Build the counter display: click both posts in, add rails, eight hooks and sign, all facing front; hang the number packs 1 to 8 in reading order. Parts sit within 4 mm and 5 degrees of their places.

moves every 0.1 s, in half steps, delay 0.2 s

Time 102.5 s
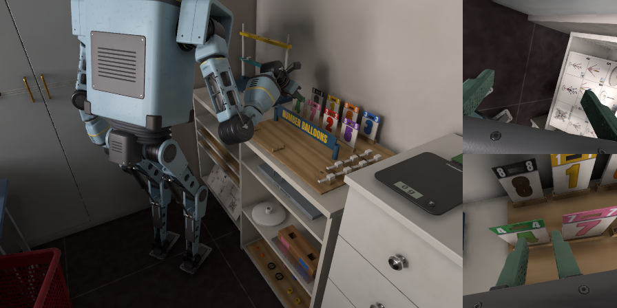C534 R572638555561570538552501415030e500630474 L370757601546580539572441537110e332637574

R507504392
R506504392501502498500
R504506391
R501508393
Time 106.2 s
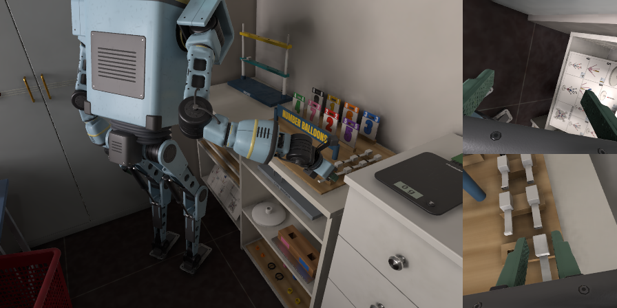C534 R581660450563570534548500412030e472603444 L370757601546580539572441537110e332637574

hold
R500500500
hold
R500494500
R500486500
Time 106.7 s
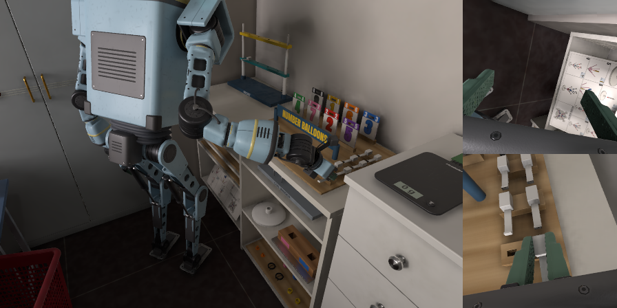C534 R581660450563570534548500412015e472603444 L371757601546580539572441537110e332637574

R500480500
R500478500
R500478500
R500478500
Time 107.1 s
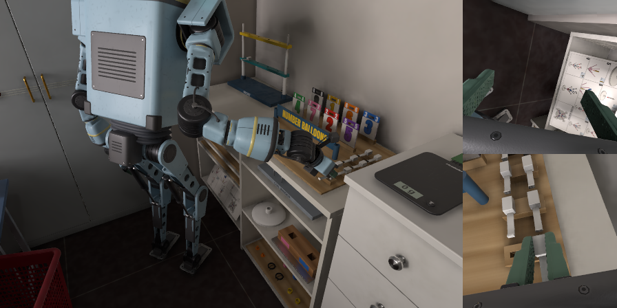C534 R581657450563570534548500412015e472602444 L371757601546580539572441537110e332637574

R500486500
R500494500
hold
hold
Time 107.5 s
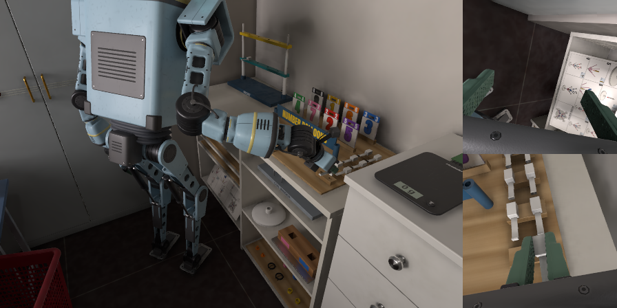C534 R581653450563570534548500412015e471600442 L370757601546580539572441537110e332637574

R501496511
R502490525
R501484542500498500500
R500478554
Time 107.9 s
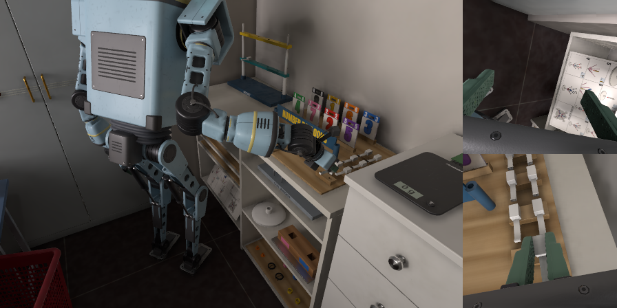C534 R581652452563570534548500412015e471599442 L371757601546580539572441537110e332637574

R503474569499498502500e501476488
R503470582499496502500e510472486
R505468592e515480489
R505468599e519496497
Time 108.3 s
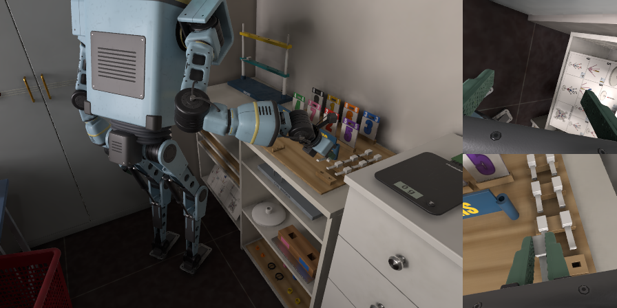C534 R582647467562570535550500413015e472594440 L370757601546580539572441537110e332637574

R507468601502498501500e527508501
R507470601502496501500e533518507
R509472601
R508476603499498502500
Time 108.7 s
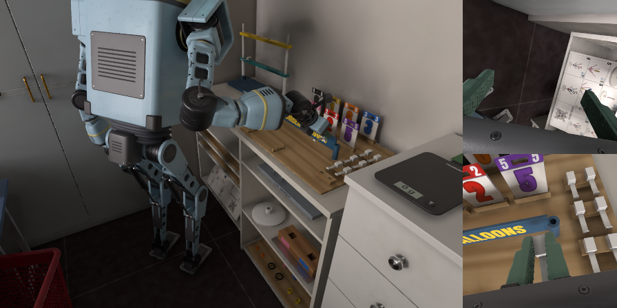C534 R582641486561571537551501414015e475594440 L370757602546580539572441537110e332637574

R508476603
R511478602
R510482604
R508484603
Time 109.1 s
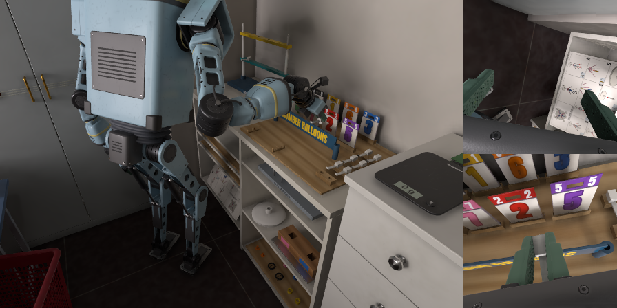C534 R584635509560571537552501415015e486601443 L371757601546580539572441537110e332637574

R506484605
R503484606
R499484605
R493484606e587504554
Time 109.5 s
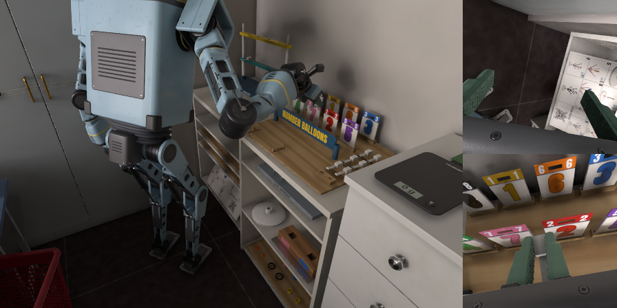C534 R585632532560571537552501415015e502608451 L370757601546580539572441537110e332637574

R487486604499498502500
R481488605
R475490603
R467488601
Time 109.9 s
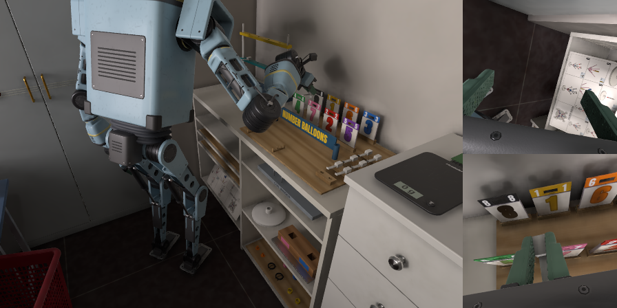C534 R583628558559572536552500415015e526610467 L370757601546580539572441537110e333637574

R460490599
R456492598
R456494598
R455492600
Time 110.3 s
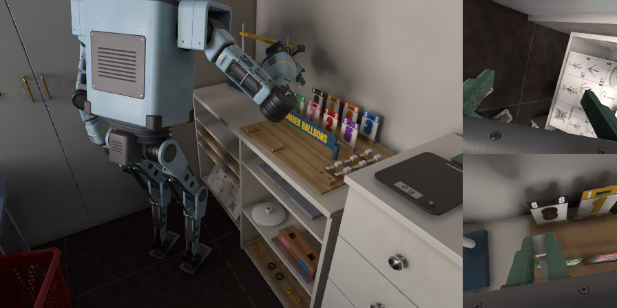C534 R576626576559572536552500414015e537611481 L371757601546580539572441537110e333637574

R455492600
R457492600
R457492600
R458490599
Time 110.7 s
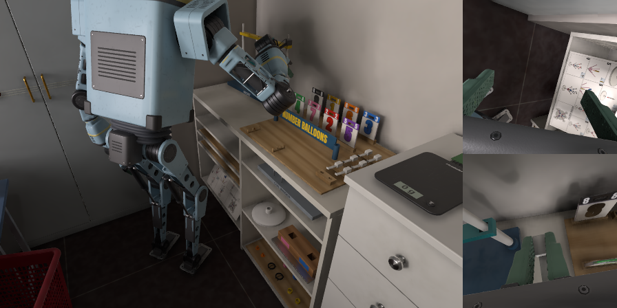C534 R566625600559572536552500414015e540618512 L371757601546580539572441537110e333637574

R458490599501498498500
R460492599e479498602
R460492599e476490599
R460492599
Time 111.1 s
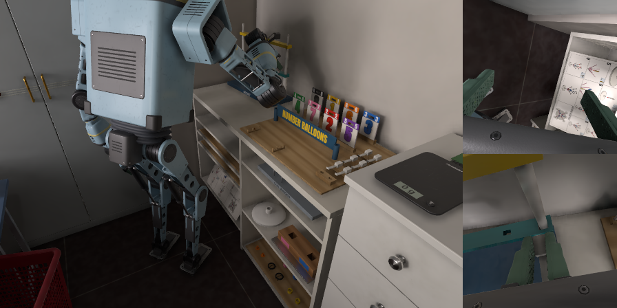C534 R557623622559572536552500415015e536620536 L371757601546580539572441537110e332637574

R462492600
R462496600
R460496597502498501500
R461498593
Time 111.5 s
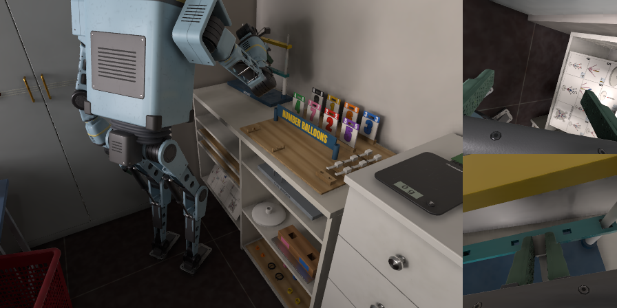C534 R550622642559572536552500415015e530618552 L370757601546580539572441537110e332637574

R466502582501498498500
R473504572
R479508557
R483512541
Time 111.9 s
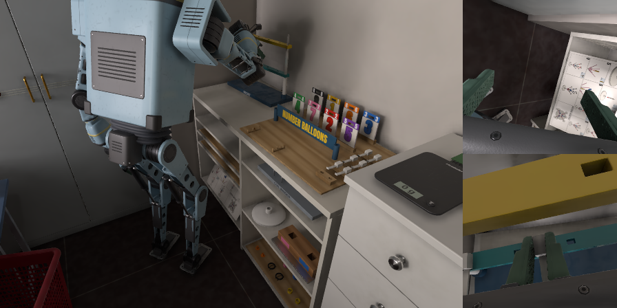C534 R541622663559572536553499415015e518610572 L370757601546580539572441537110e332637574

R492520523
R498520508
R499514502
hold
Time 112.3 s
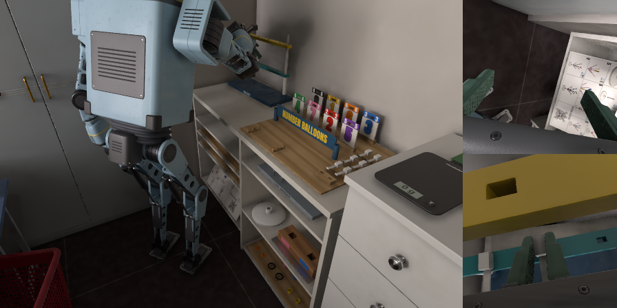C534 R539625669559572536552500415015e515608576 L370757601546580539572441537110e332637574

hold
hold
R501504498
R500506500502500501500
R500508500
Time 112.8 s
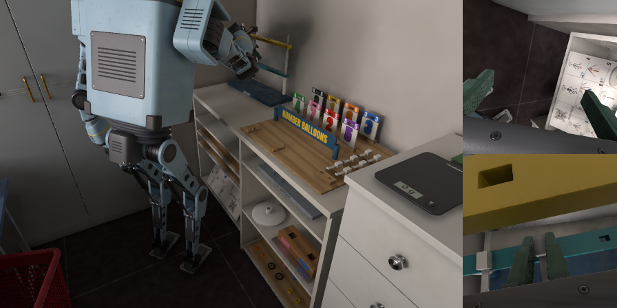C534 R539626669559572537553500415015e514608576 L371757601546580539572441537110e332637574

R498508499
hold
R496504499
R497504497e507498498
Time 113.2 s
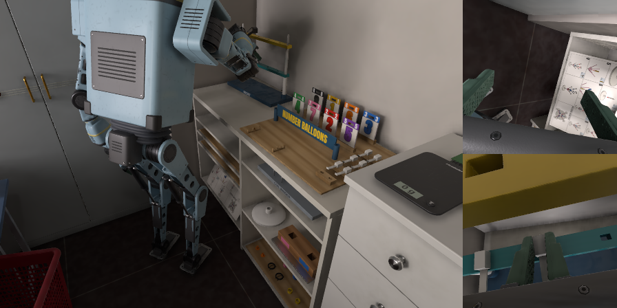C534 R539627669559571537553501415015e514609575 L370757601546580539572441537110e332637574

R499502498
R498506499
R500512500
R500514500
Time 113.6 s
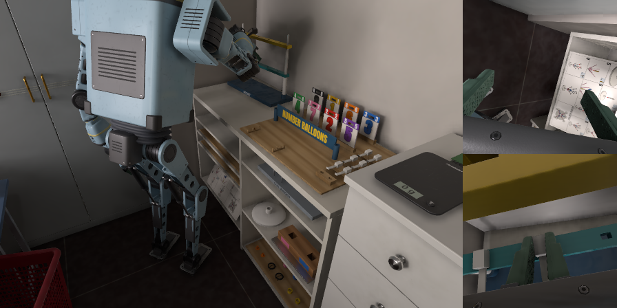C534 R538628669559571537553501415015e515609575 L371757601546580539572441537110e332637574

R500514500
hold
R500504500
hold
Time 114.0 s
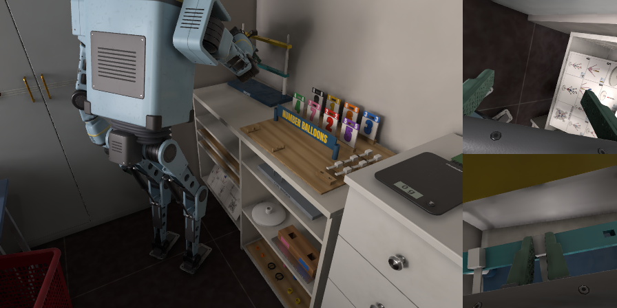C534 R538630669559571537553501415015e514610575 L370757601546580539572441537110e333637574

hold
R500504500499500502515
hold
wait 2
R499496498
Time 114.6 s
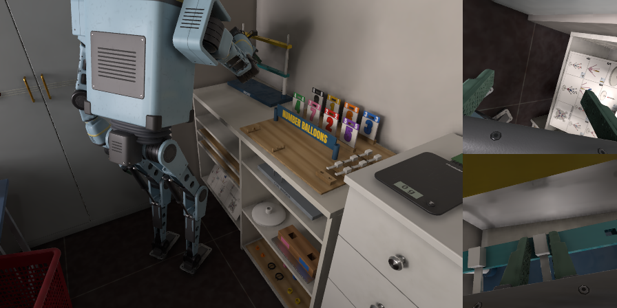C534 R538631669559572538553501415030e514610575 L371757601546580539572441537110e333637574

R492486492
R485478488
R481476485
R488482476
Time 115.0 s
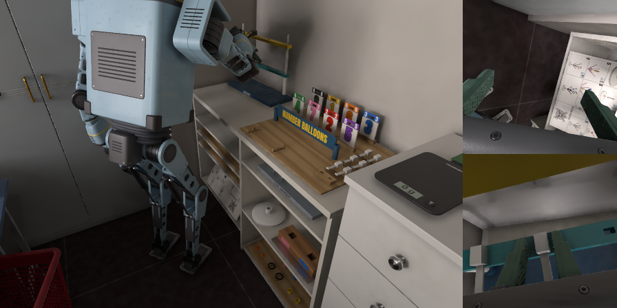C534 R537629668559572537553501415030e515610574 L371757601546580539572441537110e332637574

R499490465
R511498451
R521502437
R524504424
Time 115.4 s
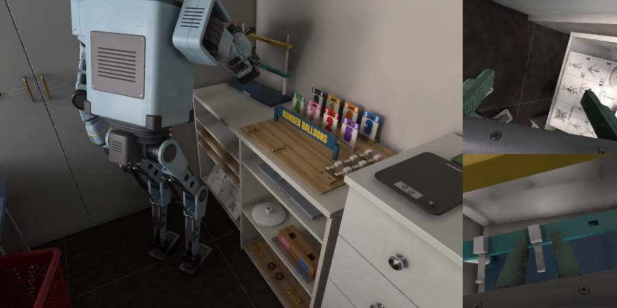C534 R535625663559572537553501415030e516612571 L370757601546580539572441537110e332637574

R529506413
R534506403e545526417
R535508399e545520408
R535508399e539516405
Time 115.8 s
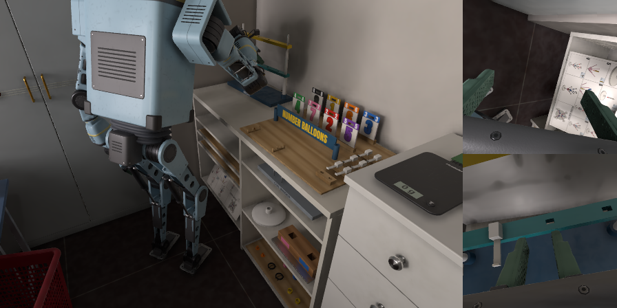C534 R540626647559572538553501415030e523619558 L371757601546580539572441537110e332637574

R536510400e536512402
R538512400
R538510400
R540510401501502498500
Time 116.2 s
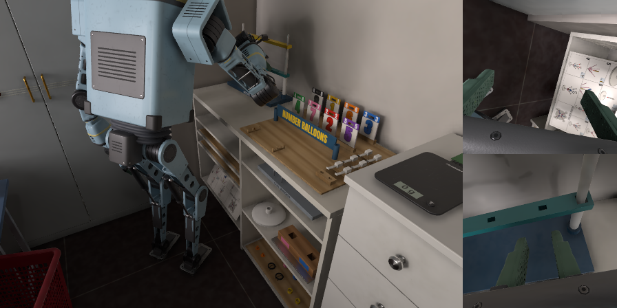C534 R548628622559571538553501415030e534623531 L371757601546580539572441537110e332637574

R542512401
R544514402
R546514403e520452375
R545514406
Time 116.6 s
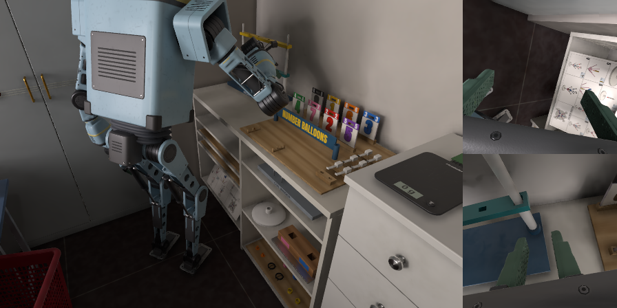C534 R557630600560571538553501415030e539619506 L371757601546580539572441537110e332637574

R544514412500502500500
R543516416e489452400
R541514416e458486408
R538514411e425516416
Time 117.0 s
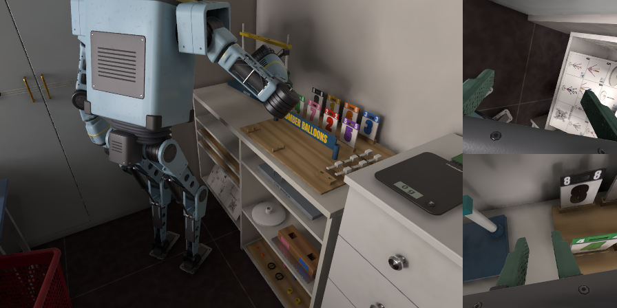C534 R566632582560571538553501415030e541610486 L370757601546580539572441537110e333637574

R534514401e416510416
R533510397
R528512394
R522508394499504498500
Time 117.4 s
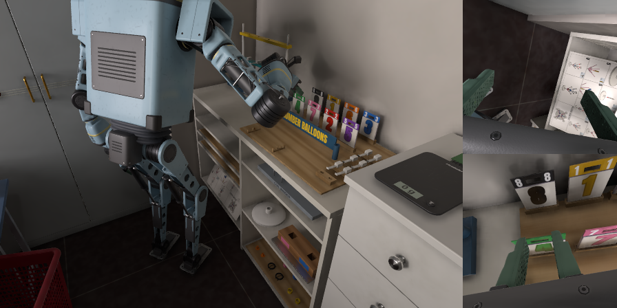C534 R574636560559571538553501415030e523607462 L371757601546580539572441537110e332637574

R514506392
R509506393501502498500
R507508392
R506510392
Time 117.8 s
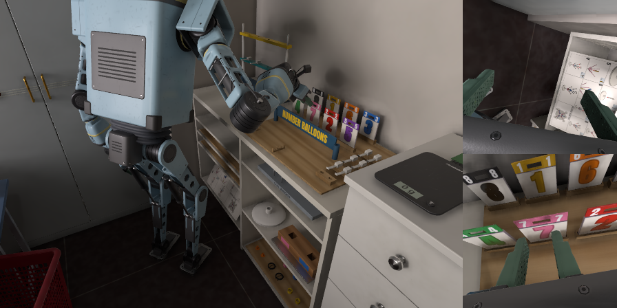C534 R578637537561570538552501415030e505601447 L371757601546580539572441537110e332637574

R506512392e429456465
R507512394499502498500e423482480
R507516394499504498500e425502493
R505520394500504500500e436506500
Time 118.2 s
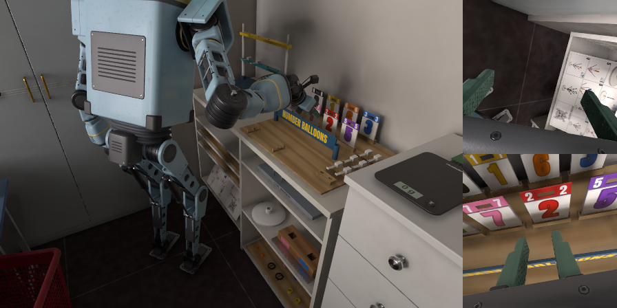C534 R580639516561570538552501415030e492593440 L370757601546580539572441537110e332637574

R505520394e441514505
R505520394500502500500e450516508
R506522398500504500500e466518510
R507526403e480508505
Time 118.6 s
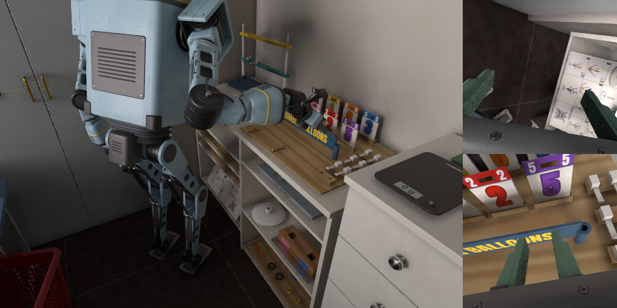C534 R582643490562569536550501413030e475594440 L371757601546580539572441537110e332637574

R510526414498502499500e495504503
R512526429
R515526450
R518528470500502500500
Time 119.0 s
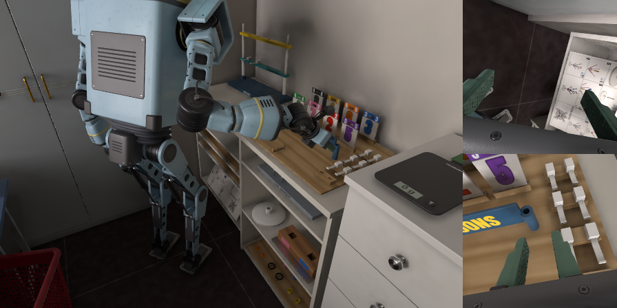C534 R584648469563569535548500412030e473596441 L371757601546580539572441537110e332637574

R520526489
R518522503
R511512505
hold
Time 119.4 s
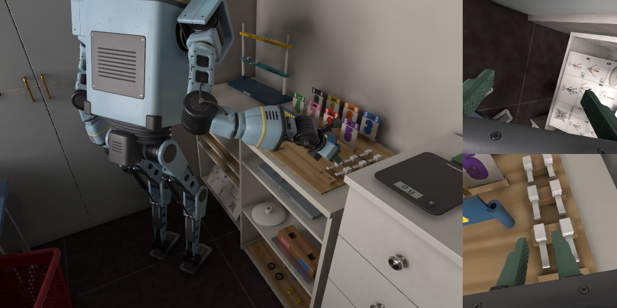C534 R587654464564569535547501412030e476599442 L371757601546580539572441537110e332637574

hold
hold
R505508505
R510514509499498502500
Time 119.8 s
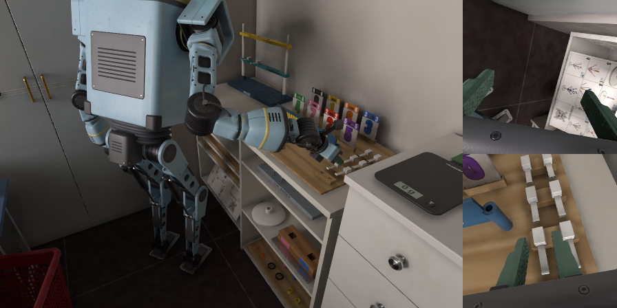C534 R589655464564569534547500412030e478600442 L370757601546580539572441537110e332637574

R512516509
R512516509
R510514509
R507510506
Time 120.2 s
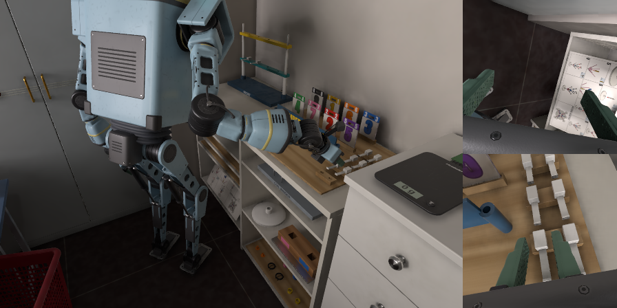C534 R591658466563569535548501412030e481601443 L371757601546580539572441537110e332637574

R508508502
R508508502
hold
hold
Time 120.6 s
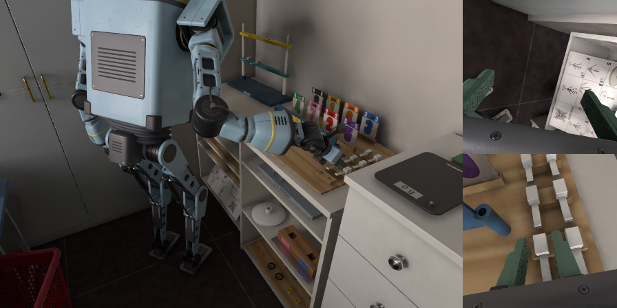C534 R593660467563569535548501412030e482602444 L370757601546580539572441537110e332637574

hold
R500500500499500502470
hold
hold
hold
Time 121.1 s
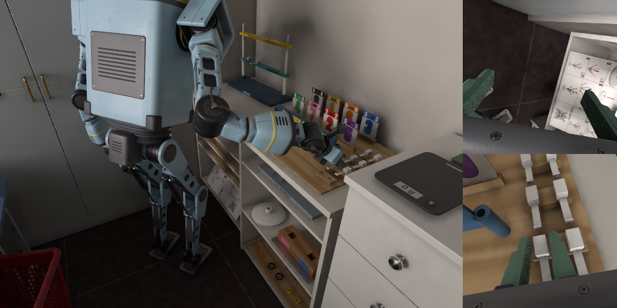C534 R593660467563570535548501412017e483603444 L370757601546580539572441537110e332637574

R500498500
R500490500
R500484500
R500480500
R500478500
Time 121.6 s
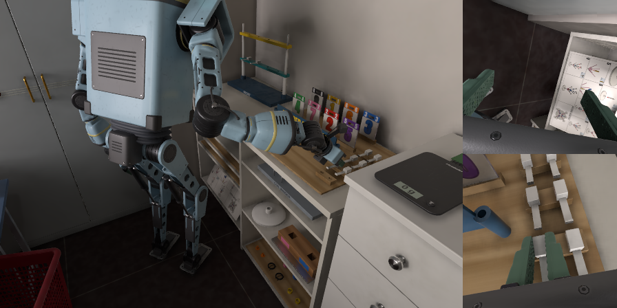C534 R593660467562570535548501412015e483602443 L371757601546580539572441537110e332637574

R500476500
R500480500
R500490500
hold
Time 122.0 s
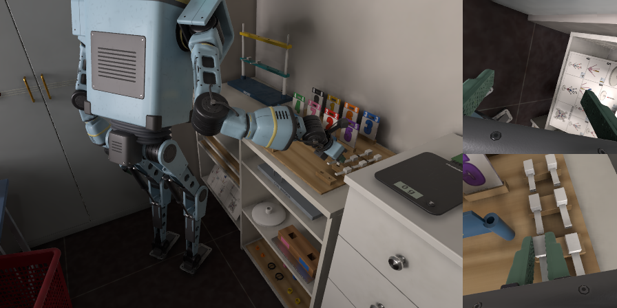C534 R593654468562570535548501412015e483599442 L371757601546580539572441537110e332637574

hold
R497492510
R492482521
R485474533500498500500
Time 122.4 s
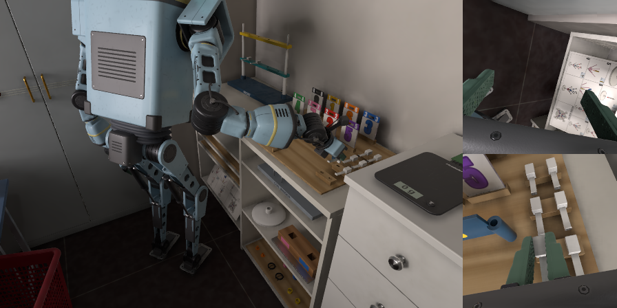C534 R593653468562570535548501412015e482598441 L371757601546580539572441537110e332637574

R482470545
R479462558502496501500
R479456571
R480456584499496502500
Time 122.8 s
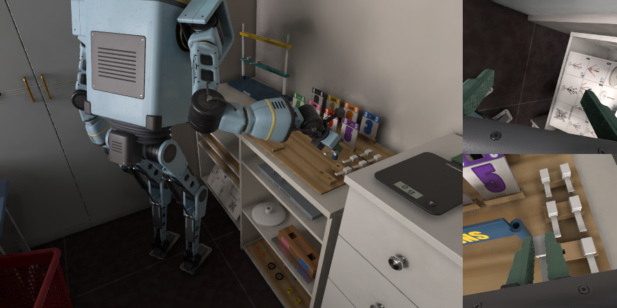C534 R590649475562570535549501413015e481596440 L371757601546580539572441537110e332637574

R482458592499496502500
R487462598
R491468599502498501500
R494474602
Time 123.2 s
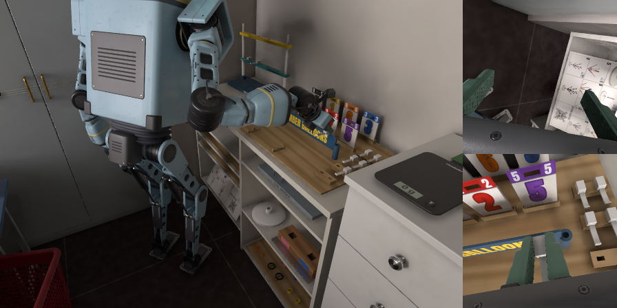C534 R585639492560571537551501414015e481596440 L370757601546580539572441537110e332637574

R499480605499498502500
R503484606499496502500
R506488605
R502490604
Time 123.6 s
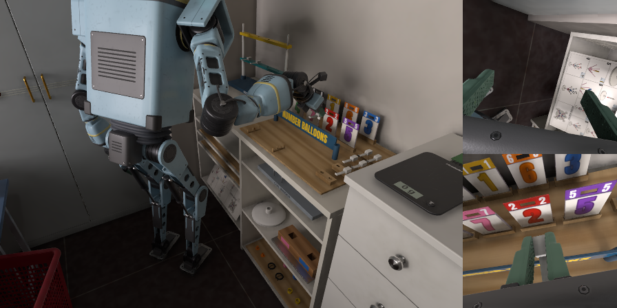C534 R584633517559571538552502415015e496604446 L370757601546580539572441537110e332637574

R499488605
R493488606499500502500e588512552
R489490605e589502554
R483492603
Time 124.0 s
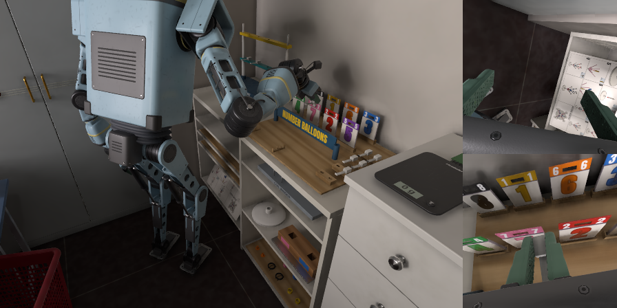C534 R584631538559571538553502415015e509609454 L371757601546580539572441537110e332637574

R475492603501498502500
R467492603
R462492600
R459492595
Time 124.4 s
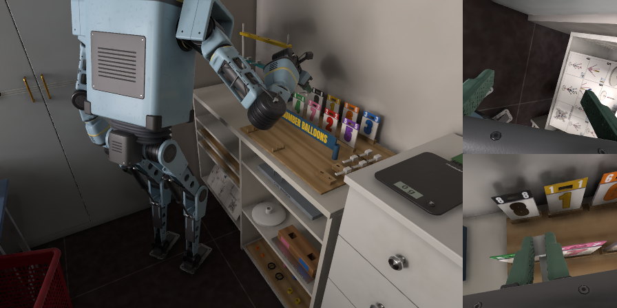C534 R580629560558572538553502415015e528609468 L370757601546580539572441537110e332637574

R459492595
R462494598
R461492601
R463490602
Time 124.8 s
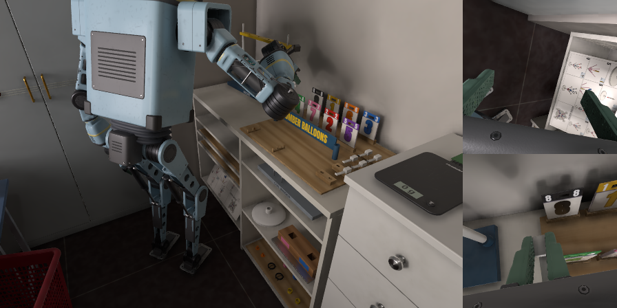C534 R572627581558573537552502415015e540611487 L371757601546580539572441537110e332637574

R465488602
R467486603
R467486603501498498500
R467488601
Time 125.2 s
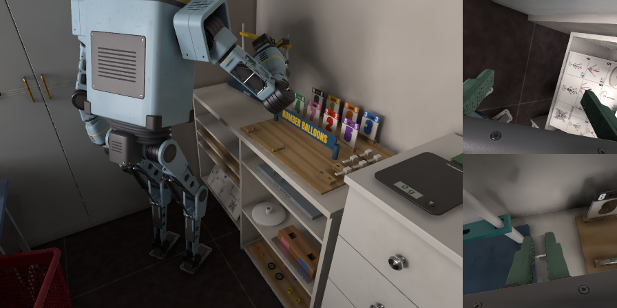C534 R564625603557573537552502415015e541618513 L371757601546580539572441537110e332637574

R467490601
R470490600
R470492598e474482590
R473496586501498498500
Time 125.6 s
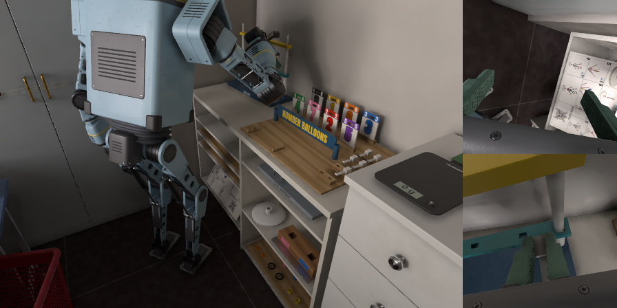C534 R557623626558573538553502415015e536619538 L371757601546580539572441537110e332637574

R478500575
R482506559
R486510544
R493516525
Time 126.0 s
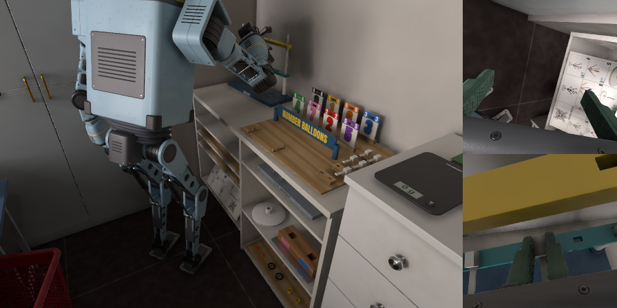C534 R552622645558572538553501415015e530615556 L371757601546580539572441537110e332637574

R497520510
R499516502
hold
hold
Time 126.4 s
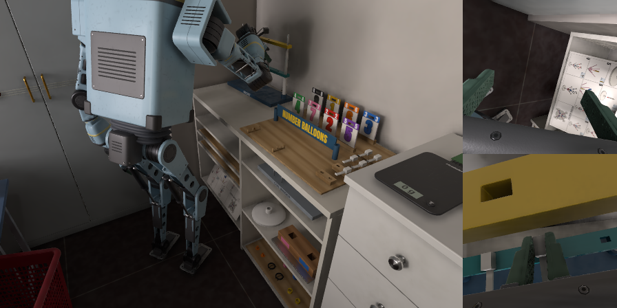C534 R550625652558572538553502415015e527615560 L370757601546580539572441537110e332637574

hold
R501502496
R501502496500502500500
R501502496
hold
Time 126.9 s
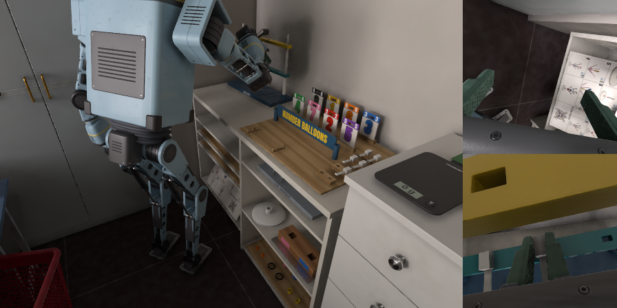C534 R550626651558572538553502415015e526615560 L370757601546580539572441537110e332637574

R500504500
R500506500
R498506499
R496502499
